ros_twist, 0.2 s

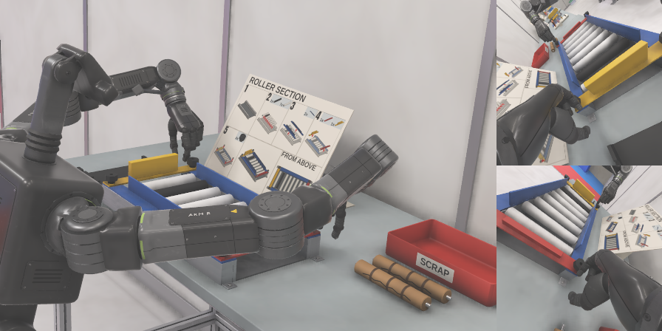R 630 -261 901, 0 1 -100, 5 100 1, 23, tips 15 18 124, 15 68 125, 6 44 74, -10 41 66, -21 39 60. L 619 298 900, 1 0 -100, -1 100 0, 22, tips 15 -18 125, 17 -67 124, 6 -43 74, -10 -40 66, -21 -39 60. Base. Camera -510 -1389 1598, 59 73 -33, 79 -61 6

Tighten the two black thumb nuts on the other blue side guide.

right_twist: {linear: {x: -0.064, y: 0.042, z: 0.001}, angular: {x: 0.00, y: 0.00, z: 0.00}}
right_gripper: {position: 0.025}
right_thumb: {thumb_x: 0.000, thumb_y: 0.000, thumb_z: 0.000}
right_index: {index_x: 0.006, index_y: 0.004, index_z: -0.003}
right_middle: {middle_x: 0.000, middle_y: 0.000, middle_z: 0.000}
right_ring: {ring_x: 0.000, ring_y: 0.000, ring_z: 0.000}
right_little: {little_x: 0.000, little_y: 0.000, little_z: 0.000}
left_twist: {linear: {x: 0.065, y: -0.037, z: 0.000}, angular: {x: 0.00, y: 0.00, z: 0.00}}
left_gripper: {position: 0.024}
left_thumb: {thumb_x: 0.000, thumb_y: 0.000, thumb_z: 0.000}
left_index: {index_x: -0.007, index_y: -0.004, index_z: 0.002}
left_middle: {middle_x: 0.000, middle_y: 0.000, middle_z: 0.000}
left_ring: {ring_x: 0.000, ring_y: 0.000, ring_z: 0.000}
left_little: {little_x: 0.000, little_y: 0.000, little_z: 0.000}
cmd_vel: {linear: {x: 0.000, y: 0.000}, angular: {z: 0.00}}
